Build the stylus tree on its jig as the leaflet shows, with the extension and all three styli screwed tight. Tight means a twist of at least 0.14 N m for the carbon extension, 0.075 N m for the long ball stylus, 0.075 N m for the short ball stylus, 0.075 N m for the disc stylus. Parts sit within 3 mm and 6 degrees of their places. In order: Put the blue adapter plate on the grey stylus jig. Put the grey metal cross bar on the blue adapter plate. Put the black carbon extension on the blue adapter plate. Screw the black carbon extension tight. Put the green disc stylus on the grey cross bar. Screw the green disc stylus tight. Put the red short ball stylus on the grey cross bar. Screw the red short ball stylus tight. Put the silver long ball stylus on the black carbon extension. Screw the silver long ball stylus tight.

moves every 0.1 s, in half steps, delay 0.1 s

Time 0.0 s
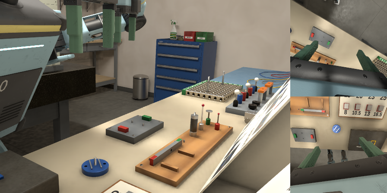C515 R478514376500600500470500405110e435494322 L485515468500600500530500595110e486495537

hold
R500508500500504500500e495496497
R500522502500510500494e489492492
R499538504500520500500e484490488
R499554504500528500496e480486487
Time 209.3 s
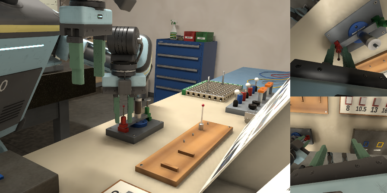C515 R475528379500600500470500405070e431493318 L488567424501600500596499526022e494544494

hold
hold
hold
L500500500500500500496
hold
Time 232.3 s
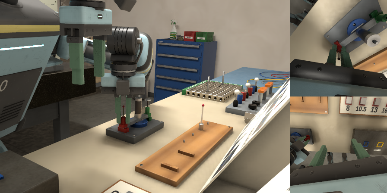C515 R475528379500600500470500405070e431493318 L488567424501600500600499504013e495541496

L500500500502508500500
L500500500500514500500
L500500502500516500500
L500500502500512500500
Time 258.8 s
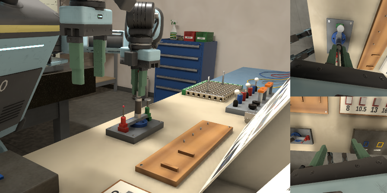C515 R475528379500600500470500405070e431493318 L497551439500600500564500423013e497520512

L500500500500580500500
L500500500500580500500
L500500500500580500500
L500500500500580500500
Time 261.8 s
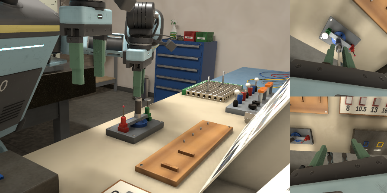C515 R475528379500600500470500405070e431493318 L497551439500600500498500400022e497524511

L500500500500400500500
L500500498500400500500
L500500498500400500500
L500500500500400500500
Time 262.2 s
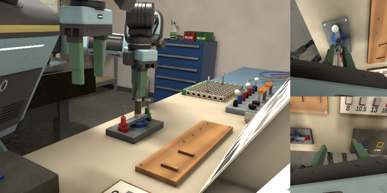C515 R475528379500600500470500405070e431493318 L497551438500600500567500425022e497524510

L500500500500400500500
L500500500500400500500
L498500500500400500500
L498500500500400502500
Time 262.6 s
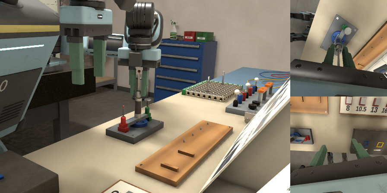C515 R475528379500600500470500405070e431493318 L497551438500600500598500482022e497525510

L500500500500400502500
L502500502500422500500
L500500502500464500500
hold
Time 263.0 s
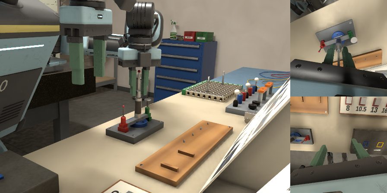C515 R475528379500600500470500405070e431493318 L497551439500600500590500543022e497525510

L500500500500500500500
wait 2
L500500500500500500496
hold
L500500500500500500496
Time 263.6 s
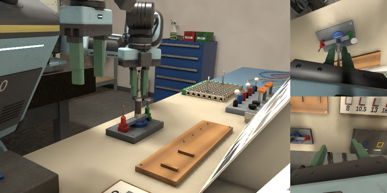C515 R475528379500600500470500405070e431493318 L497551439500600500590500544018e497525510

hold
L500500500500500500496
hold
L500500500500500500496
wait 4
L500500500500518500500
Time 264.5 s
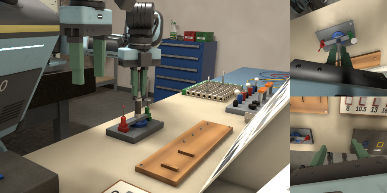C515 R475528379500600500470500405070e431493318 L497551439500600500590500544013e497525510

L500500500500550500500
L500500500500572500500
L500500500500578500500
L500500500500580500500
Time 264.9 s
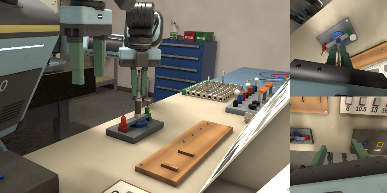C515 R475528379500600500470500405070e431493318 L497551439500600500600500506013e497525510

L500500500500580500500
L500500498500580500500
L500500498500580500500
L500500500500580500500
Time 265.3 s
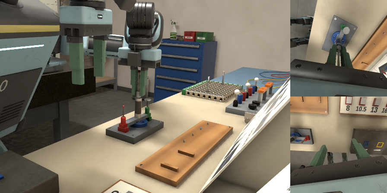C515 R475528379500600500470500405070e431493318 L497551439500600500589500455013e497526510

L500500500500580500500
L500500500500580500500
L500500500500580500500
L500500498500580500500
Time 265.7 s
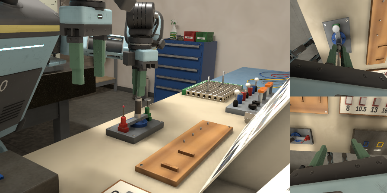C515 R475528379500600500470500405070e431493318 L497551439500600500548500413013e497526509

L500500498500578500500
L500500500500580500500
L500500500500580500500
L500500500500580500500
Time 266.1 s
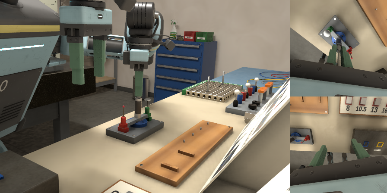C515 R475528379500600500470500405070e431493318 L497551438500600500484500401013e497527509

L500500500500580500500
L500500500500580500500
L500500498500580500500
L500500498500580500500
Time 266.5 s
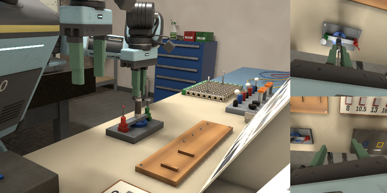C515 R475528379500600500470500405070e431493318 L497551438500600500431500428013e497527509

L500500500500562500500
L500500500500530500500
hold
hold
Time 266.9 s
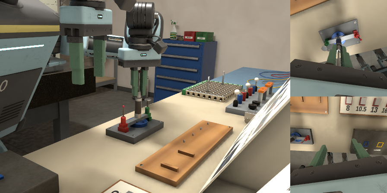C515 R475528379500600500470500405070e431493318 L497551438500600500410500457013e497527509

L500500500500500500514
L500500500500500500509
hold
hold
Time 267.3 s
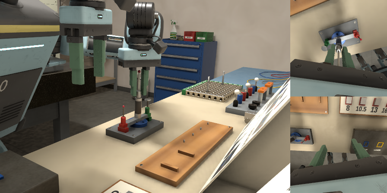C515 R475528379500600500470500405070e431493318 L497551438500600500410500457022e497527509

hold
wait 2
L500500500500478500500
L500500500500438500500
L500500500500410500500
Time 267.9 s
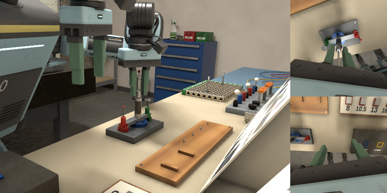C515 R475528379500600500470500405070e431493318 L497551438500600500416500446022e497527509

L500500500500400500500
L498500500500400500500
L498500500500400500500
L500500500500400500500
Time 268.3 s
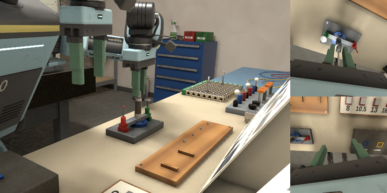C515 R475528379500600500470500405070e431493318 L497551438500600500474500403022e497528509

L500500500500400500500
L500500500500400500500
L500500500500402500500
L500500500500400500500
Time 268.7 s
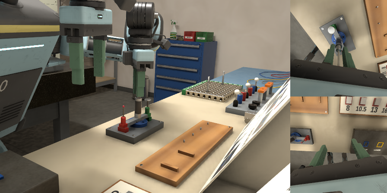C515 R475528379500600500470500405070e431493318 L497551439500600500539500408022e497529509

L500500500500400500500
L500500498500400500500
L500500498500402500500
L500500500500400500500
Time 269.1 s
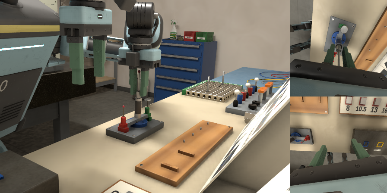C515 R475528379500600500470500405070e431493318 L497551438500600500594500467022e497530508

L500500502500398500500
L500500502500402502500
L502500502500430502500
L502500500500470500500
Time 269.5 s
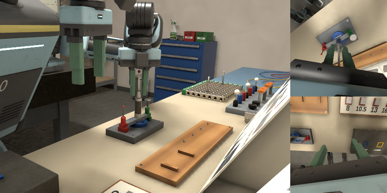C515 R475528379500600500470500405070e431493318 L497551439500600500593501537022e497530508

L500500500
hold
hold
L500500500500500500496
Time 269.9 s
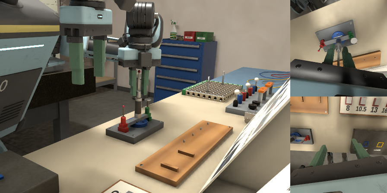C515 R475528379500600500470500405070e431493318 L497551439500600500590500543022e497530508

hold
L500500500500500500496
hold
L500502500500500500496
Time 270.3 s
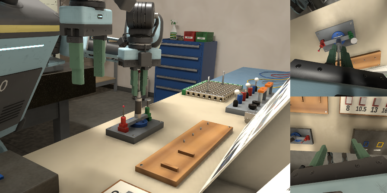C515 R475528379500600500470500405070e431493318 L497551439500600500590500544014e497530508

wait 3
L500500500
L500500500500500500506
hold
hold
L500500500500510500500
L500500500500540500500
L500500500500566500500
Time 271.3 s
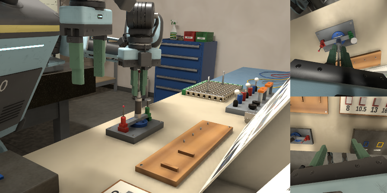C515 R475528379500600500470500405070e431493318 L497551439500600500591500541013e497530508

L500500500500578500500
L500500500500580500500
L500500500500580500500
L500500500500580500500
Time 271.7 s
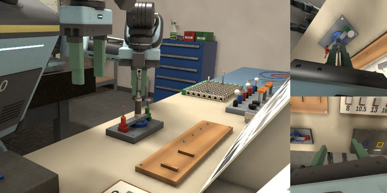C515 R475528379500600500470500405070e431493318 L497551439500600500598500481013e497530508

L500500500500580500500
L500500500500580500500
L500500500500578500500
L500500500500580500500
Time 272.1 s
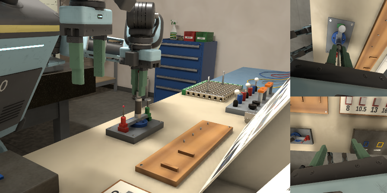C515 R475528379500600500470500405070e431493318 L497551439499600500570500429013e497530508

L500500500500580500500
L500500500500580500500
L500500500500580500500
L500500500500580500500
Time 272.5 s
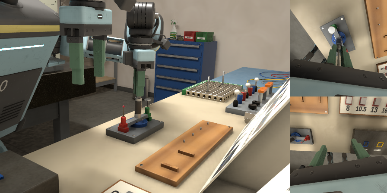C515 R475528379500600500470500405070e431493318 L497551439500600500518500402013e497529508

L500500500500580500500
L500500500500580500500
L500500500500580500500
L500500500500580500500
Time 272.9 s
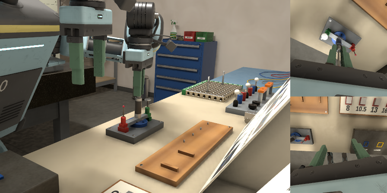C515 R475528379500600500470500405070e431493318 L497551438500600501459500409013e497529508

L500500500500580500500
L500500500500580500500
L500500500500570500500
L500500500500540500500
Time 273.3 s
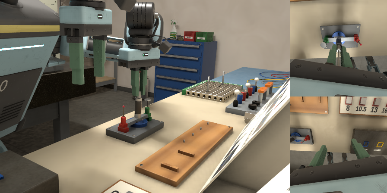C515 R475528379500600500470500405070e431493318 L497551438500600501419500441013e497529508

hold
hold
L500500500500500500515
L500500500500500500509
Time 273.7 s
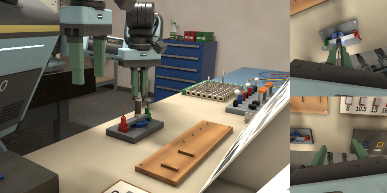C515 R475528379500600500470500405070e431493318 L497551438500600500410500457013e497529508

hold
hold
hold
L500500500500488500500
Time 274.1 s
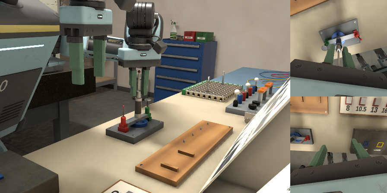C515 R475528379500600500470500405070e431493318 L497551438500600500410500457022e497529508

L500500500500450500500
L500500500500416500500
L500500500500402500500
L500500500500402500500
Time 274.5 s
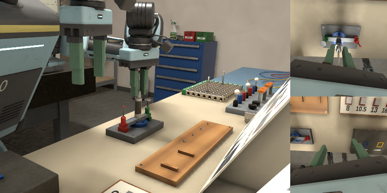C515 R475528379500600500470500405070e431493318 L497551438500600500444500417022e497530508

L500500500500400500500
L500500500500400500500
L500500500500400500500
L500500500500400500500
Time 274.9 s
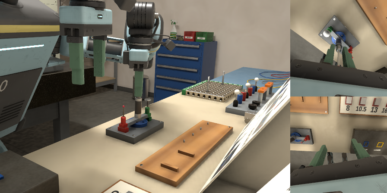C515 R475528379500600500470500405070e431493318 L497551438500600500515500401022e497530508

L500500500500400500500
L500500500500398500500
L500500500500400500500
L500502500500400500500
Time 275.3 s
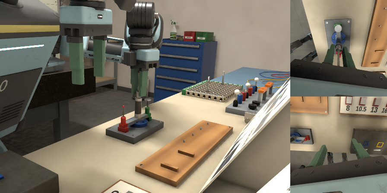C515 R475528379500600500470500405070e431493318 L497551438500600500572500431022e497530508

L500502500500400502500
L500500500500400502500
L500498500500400500500
L500500500500400500500
